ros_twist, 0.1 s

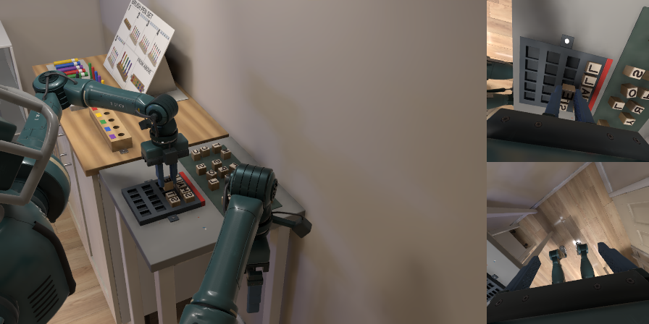R 478 -64 169, 0 0 -100, 0 -100 0, 110. L 340 399 57, 1 0 -100, 93 36 0, 23. Base. Camera 359 -667 837, 14 82 -56, 99 -14 3

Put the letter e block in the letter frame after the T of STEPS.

right_twist: {linear: {x: 0.000, y: 0.000, z: 0.000}, angular: {x: 0.00, y: 0.00, z: 0.00}}
right_gripper: {position: 0.110}
left_twist: {linear: {x: -0.002, y: 0.002, z: -0.005}, angular: {x: 0.00, y: 0.00, z: 0.00}}
left_gripper: {position: 0.014}
cmd_vel: {linear: {x: 0.000, y: 0.000}, angular: {z: 0.00}}
